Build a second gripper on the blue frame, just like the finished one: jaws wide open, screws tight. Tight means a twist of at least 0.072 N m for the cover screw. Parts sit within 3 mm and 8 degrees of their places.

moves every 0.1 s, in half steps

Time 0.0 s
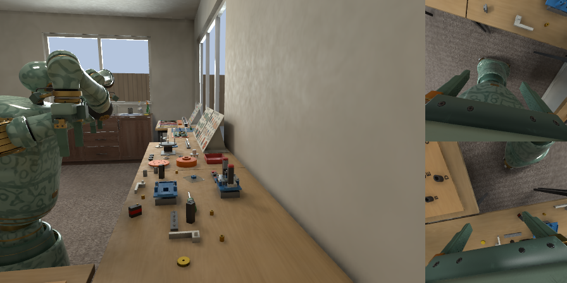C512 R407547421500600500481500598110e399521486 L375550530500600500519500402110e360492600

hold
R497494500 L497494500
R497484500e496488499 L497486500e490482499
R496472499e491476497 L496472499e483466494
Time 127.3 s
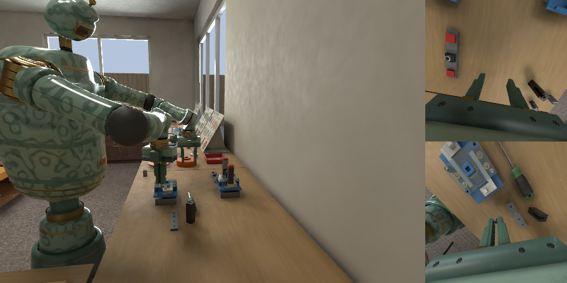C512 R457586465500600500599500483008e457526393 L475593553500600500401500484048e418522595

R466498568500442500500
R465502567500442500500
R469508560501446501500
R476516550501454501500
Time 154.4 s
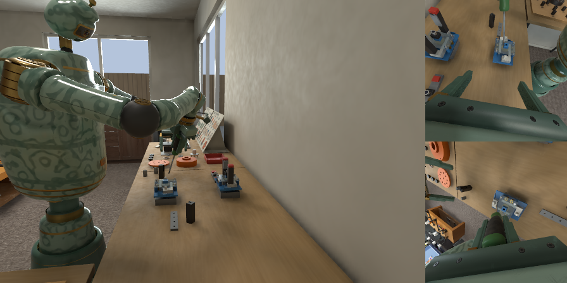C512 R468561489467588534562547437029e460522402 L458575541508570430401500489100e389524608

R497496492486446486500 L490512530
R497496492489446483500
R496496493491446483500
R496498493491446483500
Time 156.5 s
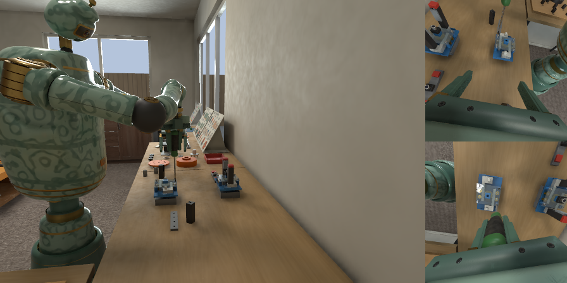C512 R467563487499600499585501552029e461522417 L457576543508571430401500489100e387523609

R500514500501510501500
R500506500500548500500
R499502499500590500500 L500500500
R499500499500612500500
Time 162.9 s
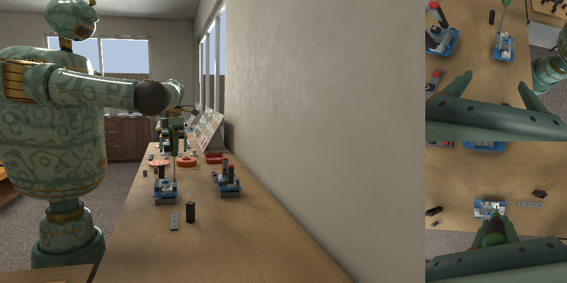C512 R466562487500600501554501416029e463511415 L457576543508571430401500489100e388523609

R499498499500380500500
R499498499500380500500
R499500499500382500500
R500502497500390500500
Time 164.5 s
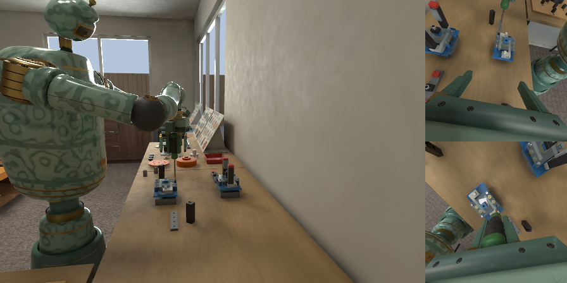C512 R467565487500600502593501464029e462519415 L457576543508571430401500489100e388523609

R499502501500616500500
R497502500501616501500
R497502500501616501500e504472499
R499502501500616500500
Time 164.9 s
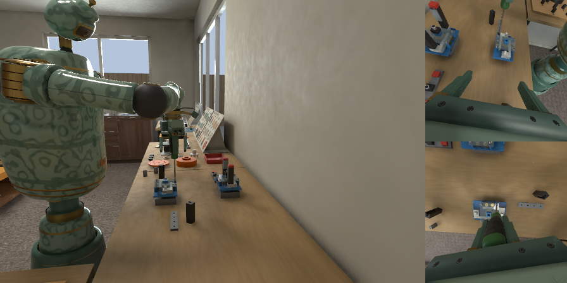C512 R467565487501600502534502406029e463512414 L457576543508571430401500489100e388523609

R497502503500614500500
R499502501500614500500
R499502501501616501500
R500504500501616501500
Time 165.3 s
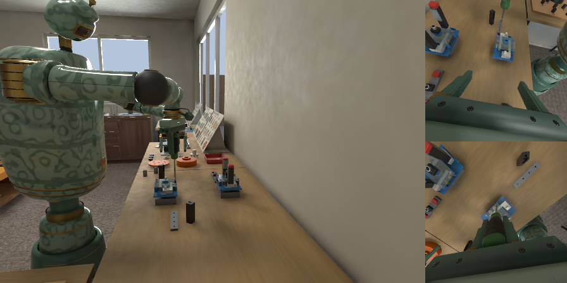C512 R467565488503600500461501408029e464503416 L457576543508571430401500489100e388523609

R499504499501616501500
R497504500501616501500
R497504500500614503500
R497504500500614503500
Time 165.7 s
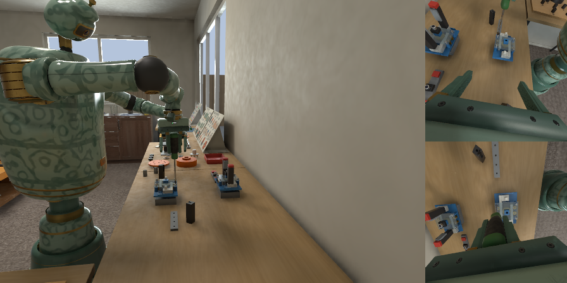C512 R467565488502600499402502479029e464495417 L457576543508571430401500489100e388523609

R499504499501616501500
R499504499500616500500
R499504499500616503500
R499504499500614503500
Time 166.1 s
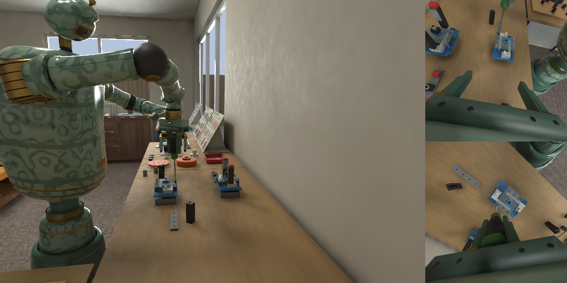C512 R467565488501600498421502561029e463487420 L457576543508571430401500489100e388523609

R496504499499614501500
R496504499499616501500
R496504499499616501500
R497504497501614501500
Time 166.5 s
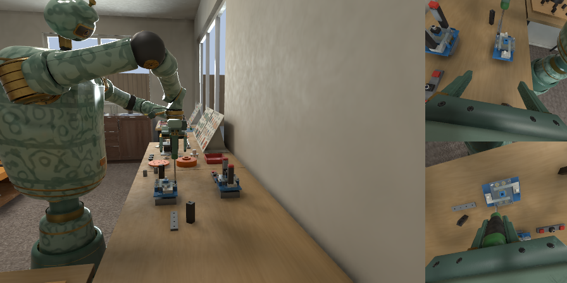C512 R467565487499600498494501600029e461479423 L457576543508571430401500489100e388523609

R496504499500614500500
R494504497499616501500
R496504499499616501500
R496504499499616501500
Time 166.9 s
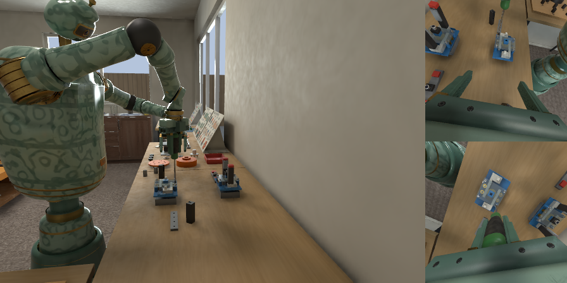C512 R467565487498600500563501578029e457470427 L457576543508571430401500489100e388523609

R496504499499614501500e473458536
R494504500499606501500e451438567
R497504500500568500500e455450563
R499504499499526499500
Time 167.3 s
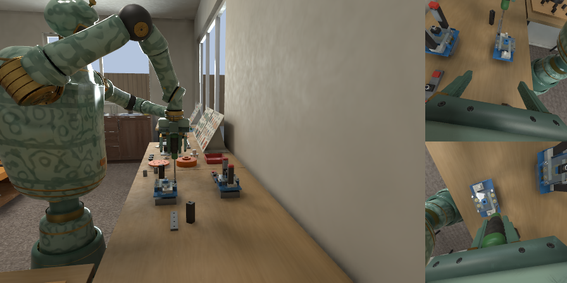C512 R467565487499600502600501507029e449460436 L457576543508571430401500489100e388523609

hold
hold
R497496497499472501500
R496488499499440501500
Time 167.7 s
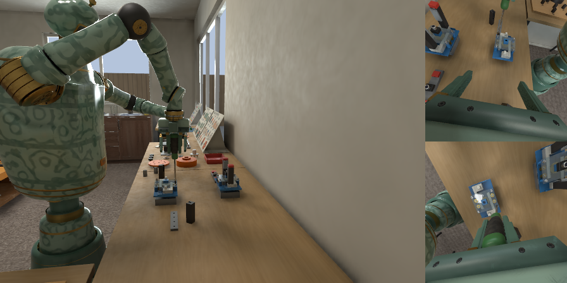C512 R467565487498600502599501511029e449460436 L457576543508571430401500489100e388523609

R497486500500410500500
R497490500500392500500
R499494501500382500500e534548457
R501498501500382500500
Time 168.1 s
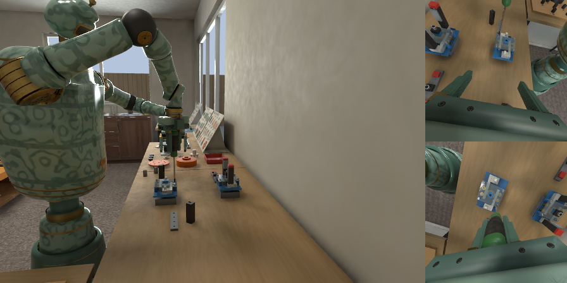C512 R467562487498600500565501576029e455467428 L457576543508571430401500489100e387523609

R501500501500382500500
R500500500500382500500
R500500500500382500500
R499500501500382500500
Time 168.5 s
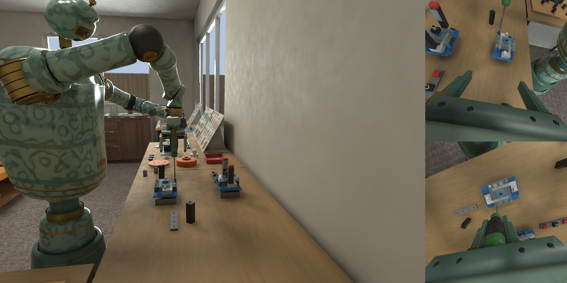C512 R467563487498600498483501598029e460477423 L457576543508571430401500489100e387523609

R499500501500380500500
R497500500500380500500
R497500500500382500500
R499498501501382499500
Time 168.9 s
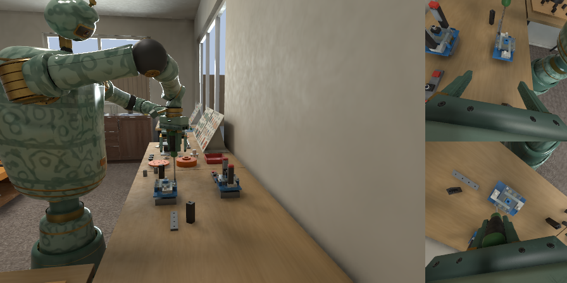C512 R467563488500600498413501549029e463486420 L457576543508571430401500489100e388523609

R500498500501382499500
R500500500500382500500
R497500500499380499500
R497498500499380499500
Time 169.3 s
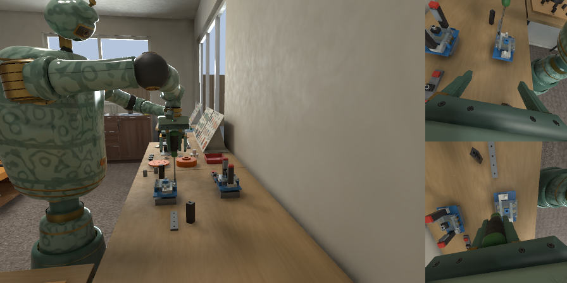C512 R467563488502600499407501464029e464495417 L457576543508571430401500489100e388523609

R499498499500382500500
R499500499500382500500
R497500500500380500500
R497498500500380500500
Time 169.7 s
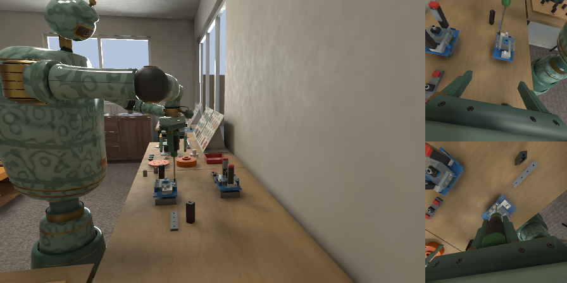C512 R466562488502600501469501405029e464503415 L457576543508571430401500489100e388523609

R500500500500382500500
R500500497501382499500
R500500497501382499500
R499500499500380500500
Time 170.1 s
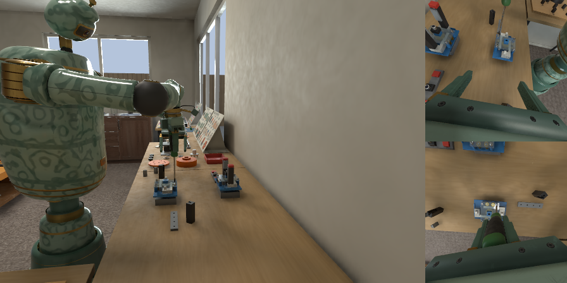C512 R467562487501600502544502410029e463511414 L457576543508571430401500489100e388523609

R500498500500380500500
R500498500500382500500
R500502500500382500500e490544507
R500504500500388500500
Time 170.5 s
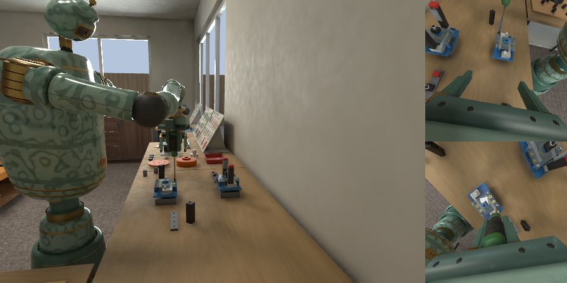C512 R467562487499600502597501477029e462519415 L457576543508571430401500489100e388523609

R499502499500430500500
R499500499500474500500
hold
R500498500
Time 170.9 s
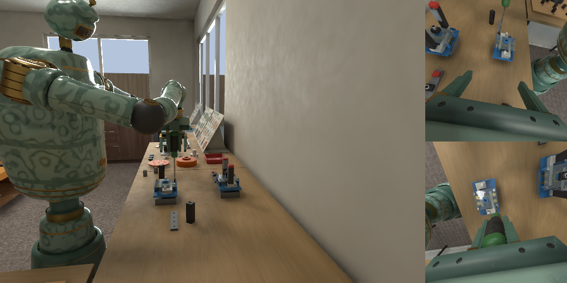C512 R467563487498600502598502519029e461523416 L457576543508571430401500489100e388523609

hold
R499506499500502497500
R500514497500510497500
R497512497501548499500
R499504499500590500500
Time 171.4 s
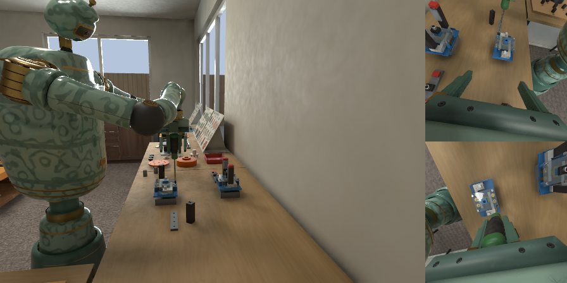C512 R467565487500600502600500504029e461523415 L457576543508571430401500489100e388523609

R499500499500612500500e508470494
R499502499500616500500
R500500500500616500500
R500500500499616501500
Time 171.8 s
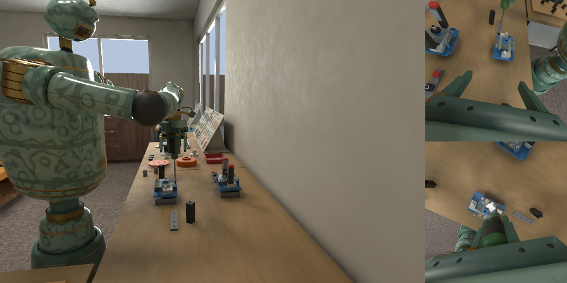C512 R467565487501600503577501436029e463516414 L457576543508571430401500489100e388523609

R499500501499616501500
R499500501499614499500
R499500499500614500500
R499500499500616500500e503470506
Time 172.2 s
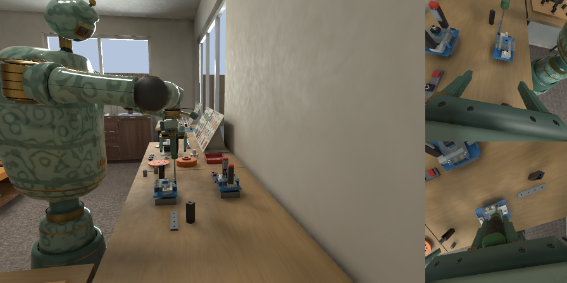C512 R467565487503600501492501400029e464507415 L457576543508571430401500489100e388523609

R501500499500616500500
R501500499500616500500
R501500499500616500500
R499500499500614500500
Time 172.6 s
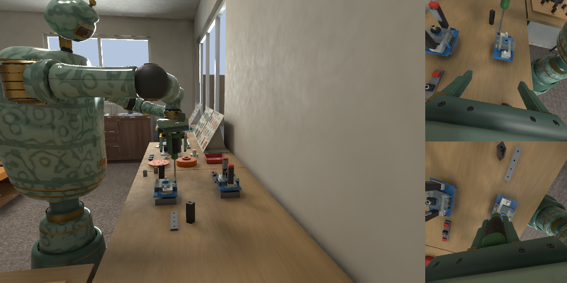C512 R467565487502600499419501441029e464499416 L457576543508571430401500489100e388523609

R499500499500614500500
R499500499500616500500
R500500500500616500500
R499500499500614500500
